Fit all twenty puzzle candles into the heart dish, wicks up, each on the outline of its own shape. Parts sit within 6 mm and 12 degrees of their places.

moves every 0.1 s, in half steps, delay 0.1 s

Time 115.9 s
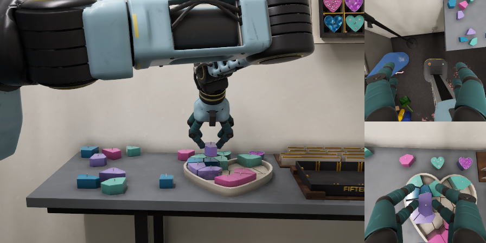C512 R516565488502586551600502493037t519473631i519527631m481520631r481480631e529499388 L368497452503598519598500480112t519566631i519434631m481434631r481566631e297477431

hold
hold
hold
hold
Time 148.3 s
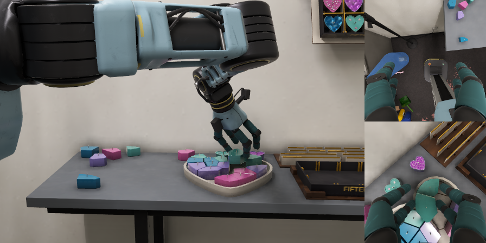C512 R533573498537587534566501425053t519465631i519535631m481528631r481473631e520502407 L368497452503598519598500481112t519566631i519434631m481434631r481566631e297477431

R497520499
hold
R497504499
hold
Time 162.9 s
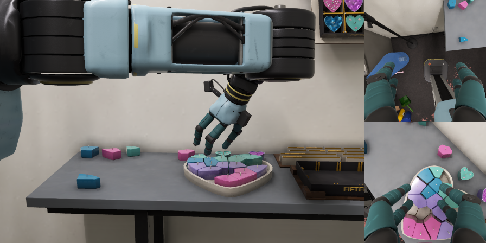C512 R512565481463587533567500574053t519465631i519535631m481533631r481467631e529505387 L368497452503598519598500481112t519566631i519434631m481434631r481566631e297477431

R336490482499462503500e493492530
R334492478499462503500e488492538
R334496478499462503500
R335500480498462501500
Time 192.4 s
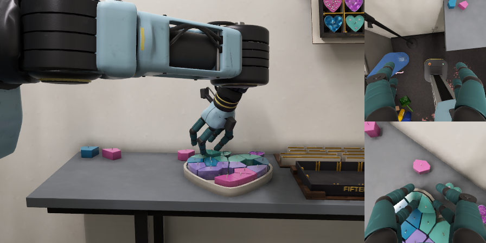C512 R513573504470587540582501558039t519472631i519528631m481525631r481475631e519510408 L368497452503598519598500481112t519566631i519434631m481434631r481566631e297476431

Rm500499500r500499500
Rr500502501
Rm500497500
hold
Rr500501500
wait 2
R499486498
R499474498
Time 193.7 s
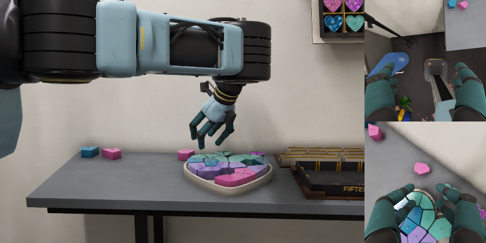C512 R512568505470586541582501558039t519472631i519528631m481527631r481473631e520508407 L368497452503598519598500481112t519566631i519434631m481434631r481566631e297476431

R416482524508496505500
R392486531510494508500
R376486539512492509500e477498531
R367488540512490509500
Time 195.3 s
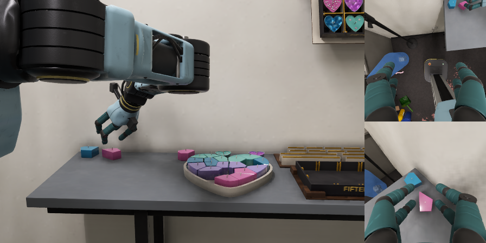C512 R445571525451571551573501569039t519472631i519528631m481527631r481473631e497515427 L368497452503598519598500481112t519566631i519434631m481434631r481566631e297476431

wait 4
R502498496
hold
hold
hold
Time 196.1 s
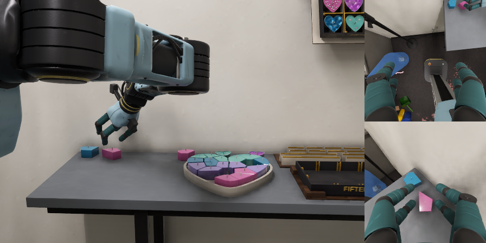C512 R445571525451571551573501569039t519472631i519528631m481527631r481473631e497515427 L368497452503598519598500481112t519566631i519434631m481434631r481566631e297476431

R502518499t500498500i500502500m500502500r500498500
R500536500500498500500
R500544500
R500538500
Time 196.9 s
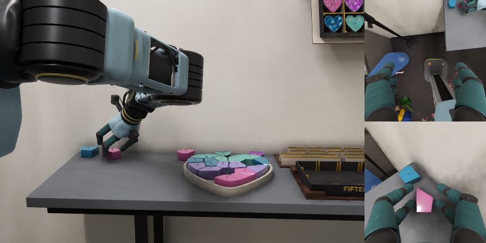C512 R445579526450571551572501569043t519471631i519529631m481529631r481471631e494520427 L368497452503598519598500481112t519566631i519434631m481434631r481566631e297476431

Rm500492500r500508500
hold
hold
hold
Rm500495500r500505499
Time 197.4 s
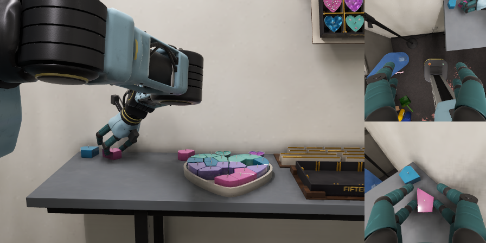C512 R445579526451571551572501569043t519471631i519529631m481524631r481476631e494520427 L368497452503598519598500481112t519566631i519434631m481434631r481566631e297476431

Rm500492500r500508499
Rm500490499r500510498
Rm500489498r500511498
Rm500488497r500512497
Rm500488496r500513496
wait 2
R498486497
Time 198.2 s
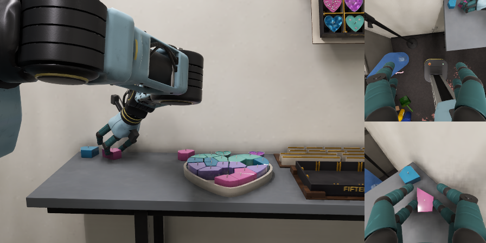C512 R445579526451571551572501569043t519471631i519529631m481522632r481478632e494520427 L368497452503598519598500481112t519566631i519434631m481434631r481566631e297476431

R498472497
R499454498
R504444495e515466502
R522442479500502500500
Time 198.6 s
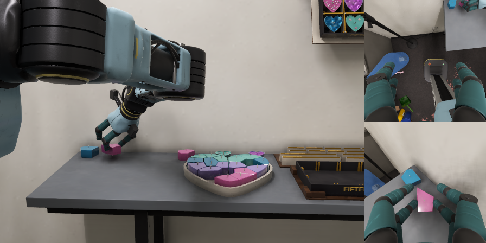C512 R445574526451571551572501569043t519471631i519529631m481523632r481478632e495518427 L368497452503598519598500481112t519566631i519434631m481434631r481566631e297476431

R547450459500504500500
R573464436500506500500
R593476419500506500500
R607486408498508501500
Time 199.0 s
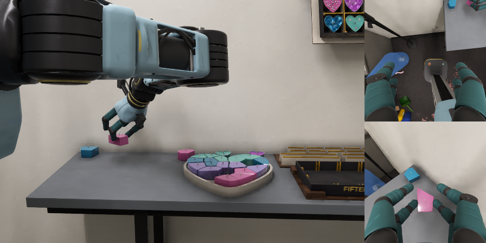C512 R453567519452571552574500567043t519470631i519530631m481523632r481478632e505511422 L368497452504598519598500480112t519566631i519434631m481434631r481566631e297477431

R616490402498508501500
R618496398498508501500
R618498394498508501500
R618498391500508500500
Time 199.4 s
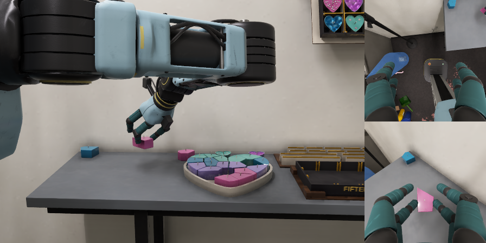C512 R473565503455571555578501563043t519470631i519530631m481523632r481478632e521509405 L368497452504598519598500480112t519566631i519434631m481434631r481566631e297477431

R618498391500508500500
R620498393500508500500
R621498395498508501500
R618500398498508501500
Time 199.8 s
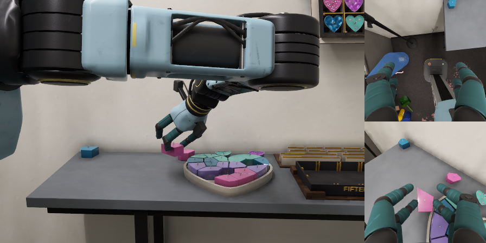C512 R493565486458570558581500559043t519470631i519530631m481523632r481478632e530508384 L368497452504598519598500480112t519566631i519434631m481434631r481566631e297477431

R610502404497508499500
R586508423499506498500
R562514445499506498500
R537512468
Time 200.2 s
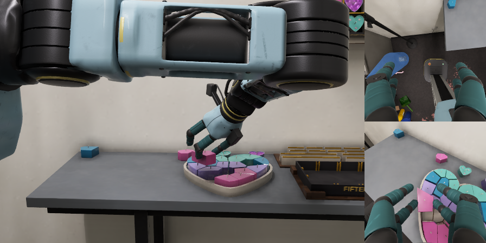C512 R509565472460570559583501555043t519470631i519530631m481523632r481478632e531505366 L368497452503598519598500480112t519566631i519434631m481434631r481566631e297477431

hold
hold
hold
hold
hold
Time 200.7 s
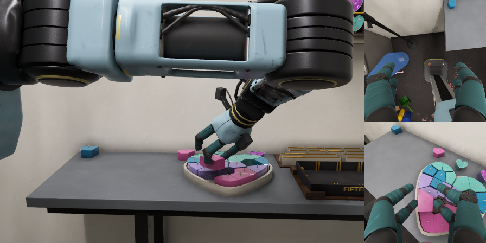C512 R514567468461571559584501554043t519470631i519530631m481523632r481478632e531504363 L368497452503598519598500480112t519566631i519434631m481434631r481566631e297477431

hold
R496498498
R494498499
hold
hold
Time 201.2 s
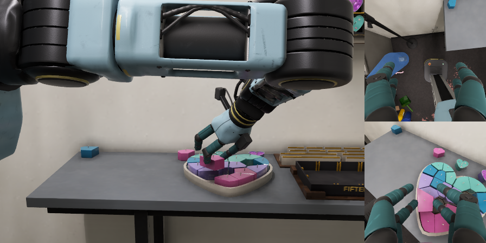C512 R514567468461571559584501554043t519470631i519530631m481523632r481478632e531504363 L368497452503598519598500481112t519566631i519434631m481434631r481566631e297477431

hold
R499506498500502500500
R498512497500504500500
R498514497
R498512497
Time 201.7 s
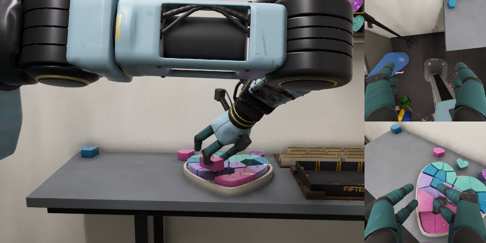C512 R514567468462571559585501553043t519470631i519530631m481523632r481478632e531504363 L368497452503598519598500481112t519566631i519434631m481434631r481566631e297477431

R499512498
R499514498
R500514500500498500500
R500512500
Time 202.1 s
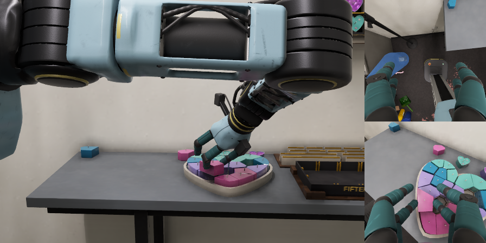C512 R514570468462571560585501552043t519470631i519530631m481523632r481478632e531505364 L368497452503598519598500481112t519566631i519434631m481434631r481566631e297477431

R500510500
R499510498
R499512498
R498516497
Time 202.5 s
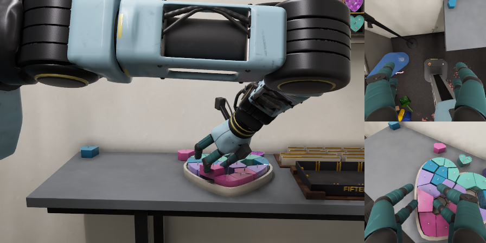C512 R514573468462571559585501553043t519470631i519530631m481523632r481478632e531505365 L368497452503598519598500481112t519566631i519434631m481434631r481566631e297477431

R498518497
R495518496
R496512498
hold
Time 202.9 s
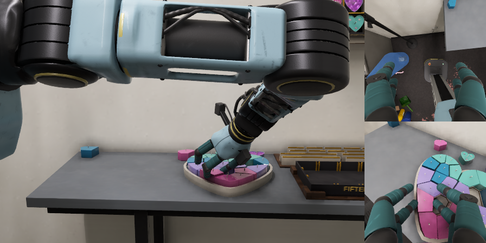C512 R514576468462571559585501553043t519470631i519530631m481523632r481478632e531506365 L368497452503598519598500481112t519566631i519434631m481434631r481566631e297477431

hold
R498500497
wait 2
R499500498m500507500r500490500
Rm500511500r500489500
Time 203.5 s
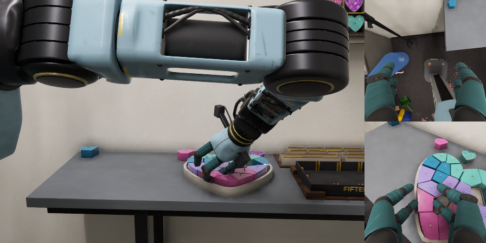C512 R513576468462571559585501553043t519470631i519530631m481523632r481478632e531506365 L368497452503598519598500481112t519566631i519434631m481434631r481566631e297477431

Rm500512500r500488500
Rm500506500r500495500
Rm500499500r500501500
Rm500496499r500504499
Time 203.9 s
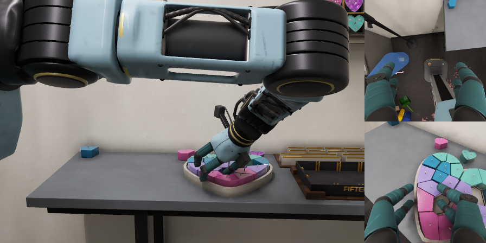C512 R513577468462571559585501553043t519470631i519530631m481532632r481468632e531506366 L368497452503598519598500481112t519566631i519434631m481434631r481566631e297477431

Rm500496499
hold
Rr500501500
Rm500499500
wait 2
R499488498
R499476498
R497464499
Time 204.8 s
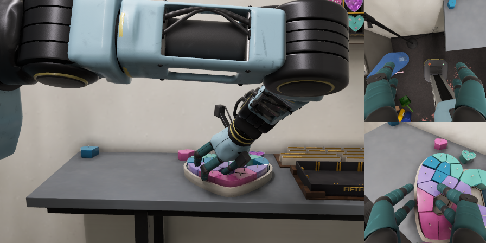C512 R514576468462571559585501553043t519470631i519530631m481529631r481471631e531506365 L368497452503598519598500481112t519566631i519434631m481434631r481566631e297477431

R492456503
R473452517500504500500
R448452534500508500500
R419460555500514500500
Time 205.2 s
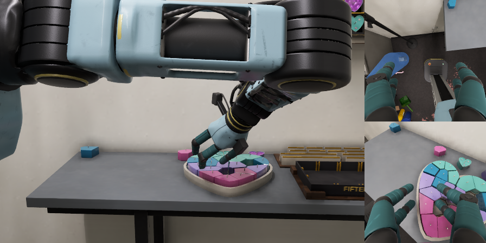C512 R511569470463571560585501552043t519470631i519530631m481529631r481471631e531505364 L368497452503598519598500481112t519566631i519434631m481434631r481566631e297477431

R397468573502518499500e502508567
R379478586502520499500e498506591
R369484593503522501500
R366490595503524501500
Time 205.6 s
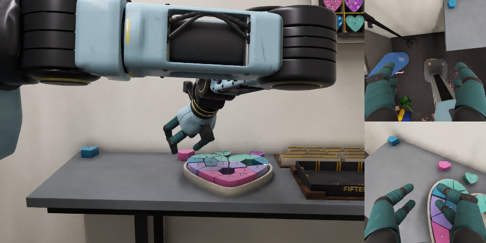C512 R497565480468571562589501545043t519470631i519530631m481529631r481471631e531506374 L368497452503598519598501481112t519566631i519434631m481434631r481566631e297476431

R364492596503524501500
R364494596503524501500
R361496595502524499500
R360498594502524499500
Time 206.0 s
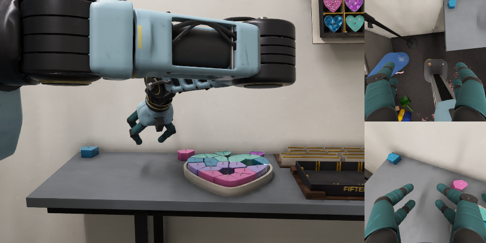C512 R472563499477571567595501531043t519470631i519530631m481529631r481471631e526509396 L368497452503598519598501481112t519566631i519434631m481434631r481566631e297477431

R359500592502524499500
R360502594503524501500
R362506593503524501500
R367512589503524501500e349514598
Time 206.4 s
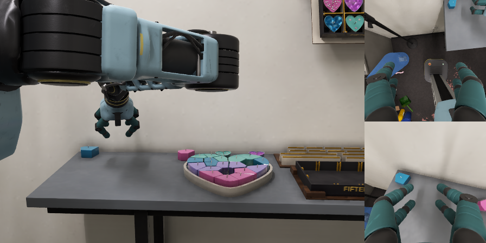C512 R448564515487571569598501518043t519470631i519530631m481529631r481471631e509513419 L368497452503598519598501481112t519566631i519434631m481434631r481566631e297477431

R378518580502522499500
R402530563502518499500
R430540543502514499500
R462534521
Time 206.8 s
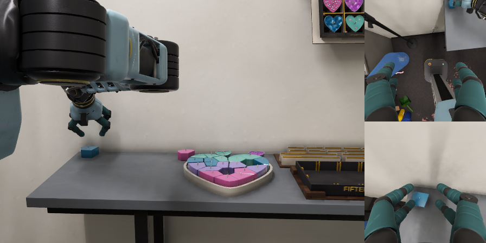C512 R429567529495571570600501506043t519470631i519530631m481529631r481471631e484515433 L367497452503598519598500481112t519566631i519434631m481434631r481566631e297477431

R485520507
hold
hold
hold
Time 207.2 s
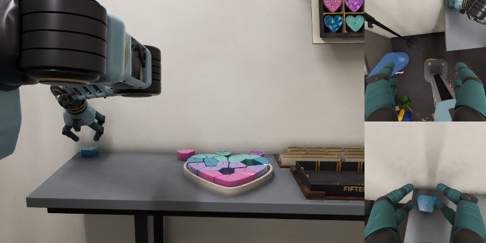C512 R425571531497571571600501503043t519470631i519530631m481529631r481471631e476517435 L368497452503598519598500480112t519566631i519434631m481434631r481566631e297477431

hold
hold
hold
R505500497
hold
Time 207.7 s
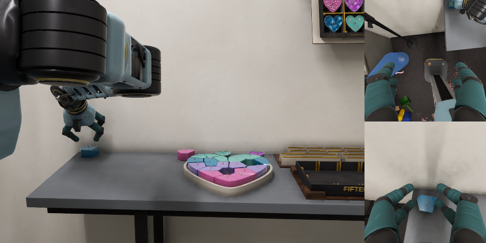C512 R425571531497570571600501503043t519470631i519530631m481529631r481471631e476518435 L367497452504598519598500481112t519566631i519434631m481434631r481566631e297477431

hold
hold
R503504498t500496500i500504500m500505500r500495500
R505512497
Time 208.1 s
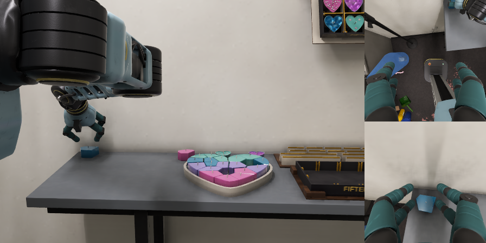C512 R426571531497571571600501503043t519470631i519530631m481529631r481471631e476518435 L368497452504598519598500481112t519566631i519434631m481434631r481566631e297477431

R505522497
R504528495
R502532496
R501532497m500501500
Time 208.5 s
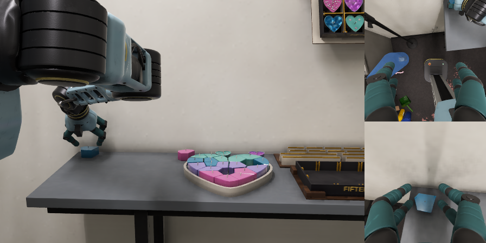C512 R426575531497571571600501503050t519467631i519533631m481533631r481467631e475519435 L368497452504598519598500481112t519566631i519434631m481434631r481566631e297477431

R501522497500502500500
hold
hold
hold
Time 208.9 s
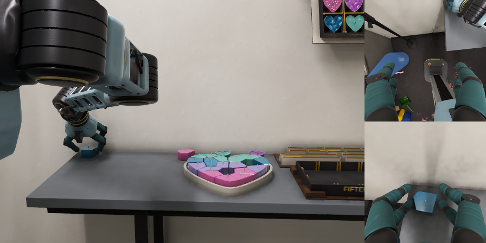C512 R426579531498571571600501502050t519467631i519533631m481533631r481467631e474521434 L368497452504598519598500481112t519566631i519434631m481434631r481566631e297477431

hold
Rm500493500r500506500
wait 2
Rr500503500
Rm500498500r500504500
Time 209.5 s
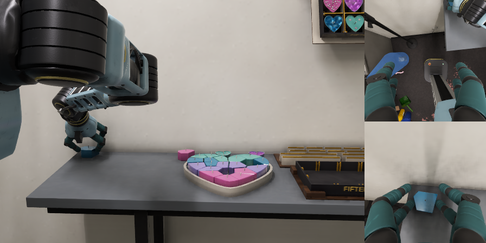C512 R426579531498571571600501502050t519467631i519533631m481528631r481472631e474521434 L368497452504598519598500481112t519566631i519434631m481434631r481566631e297477431

Rm500497500r500505500
Rm500495500r500507500
Rm500494499r500507499
Rm500493499r500508499
Rm500492498
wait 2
R502486496
R502472496
R501454497
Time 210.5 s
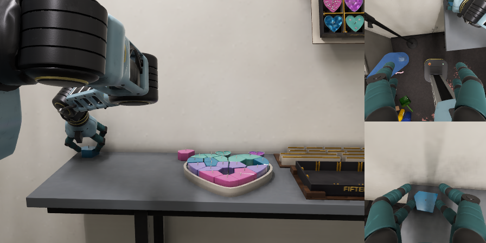C512 R426579531498571571600501502050t519467631i519533631m481528631r481473632e474521434 L368497452504598519598500481112t519566631i519434631m481434631r481566631e297477431

R507442496
R530444488500506500500
R560452479500514500500
R592466466500524500500
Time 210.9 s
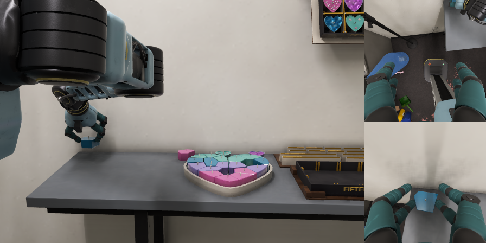C512 R428570530499570571600500502050t519467631i519533631m481528631r481473632e478517435 L367497452504598519598500481112t519566631i519434631m481434631r481566631e297477431

R618478455500530500500
R637484443500536500500
R647490437498538501500
R650492435498540501500
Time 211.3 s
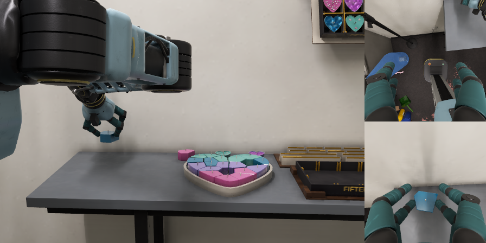C512 R442566525507570571599501489050t519467631i519533631m481528631r481473632e492515430 L368497452504598519598500480112t519566631i519434631m481434631r481566631e297477431

R650494435498542501500
R652496438500542500500
R653498440499542498500
R655498439499540498500
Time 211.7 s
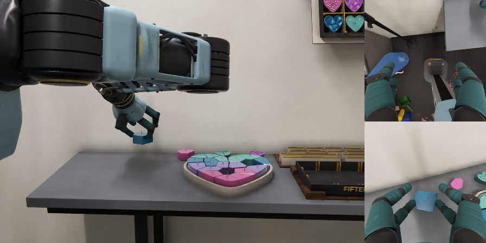C512 R471564514524570567593502464050t519467631i519533631m481527631r481473632e507514420 L368497452504598519598500480112t519566631i519434631m481434631r481566631e297477431

R657498438499540498500
R656498434499542498500
R655502432499542498500
R652504434500542500500e539488441
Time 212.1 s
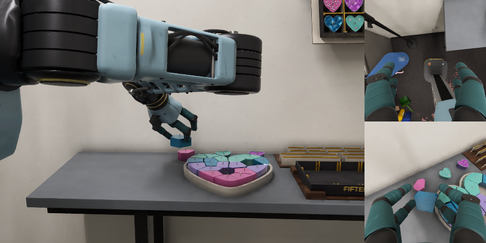C512 R497564504539570559583501444050t519467631i519533631m481527631r481473632e518513409 L368497452504598519598500480112t519566631i519434631m481434631r481566631e297477431

R650508435500540500500
R644508439500540500500
R634512443499538498500
R606512455499530498500
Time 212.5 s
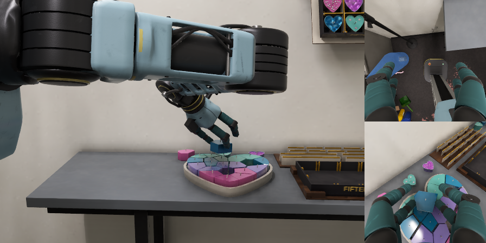C512 R520565495550571550569502428050t519467631i519533631m481527631r481473632e524511398 L368497452504598519598500480112t519566631i519434631m481434631r481566631e297477431

R575512465499522498500
R543508478
hold
R504500495500502500500
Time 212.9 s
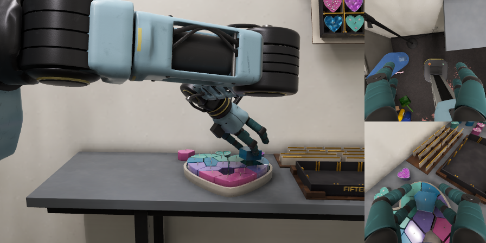C512 R538568487558571540556501417050t519467631i519533631m481527631r481473632e526511394 L368497452503598519598500481112t519566631i519434631m481434631r481566631e297477431

R499498498
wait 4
R497496499
hold
R496498498
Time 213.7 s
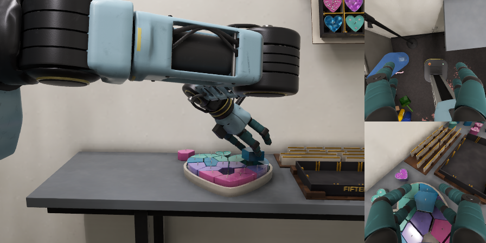C512 R539568487559571539555501416050t519467631i519533631m481527631r481473632e526511393 L368497452503598519598500480112t519566631i519434631m481434631r481566631e297477431

R496498498
hold
R499498498
hold
R499504498500498500500
R497512499500496500500
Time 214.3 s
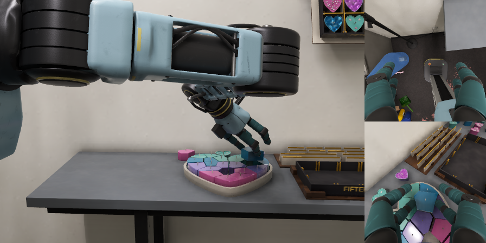C512 R539568487559571539555501416050t519467631i519533631m481527631r481473632e526511394 L368497452503598519598500481112t519566631i519434631m481434631r481566631e297477431

R498516497500496500500
R496516498
R498516497500498500500
R499518498
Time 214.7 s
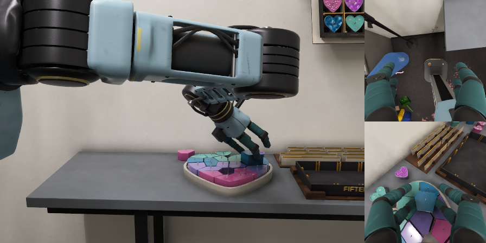C512 R539570487558571540556501417050t519467631i519533631m481527631r481473632e526512393 L368497452503598519598500481112t519566631i519434631m481434631r481566631e297477431

R499516498
R499510498
R499504498
hold
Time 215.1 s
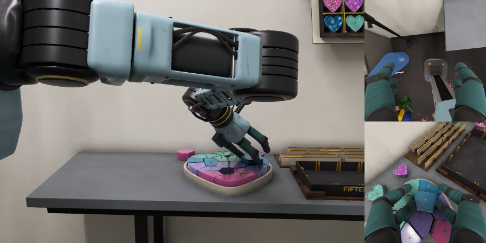C512 R539573487558571541557501418050t519467631i519533631m481527631r481473632e526513394 L368497452503598519598500481112t519566631i519434631m481434631r481566631e297477431

hold
Rm500507500r500492500
Rm500511500r500489500
Rm500513499r500487499
Rm500504500r500488499
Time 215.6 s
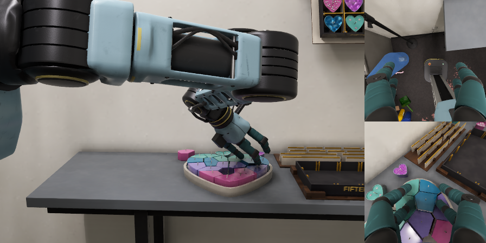C512 R539573487558571541557501418050t519467631i519533631m481532631r481469632e526513394 L368497452503598519598500481112t519566631i519434631m481434631r481566631e297477431

Rm500497500r500495500
Rm500494500r500501501
Rm500495500r500507501
Rr500510501
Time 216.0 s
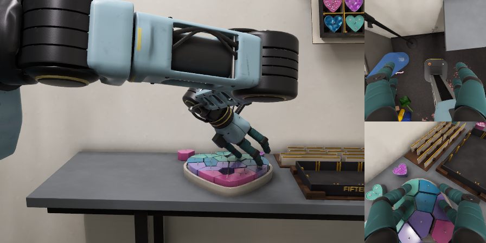C512 R539573487558571541557501418050t519467631i519533631m481536631r481462631e526513394 L368497452503598519598500480112t519566631i519434631m481434631r481566631e297477431

Rr500511500
Rr500512500
hold
Rr500503499
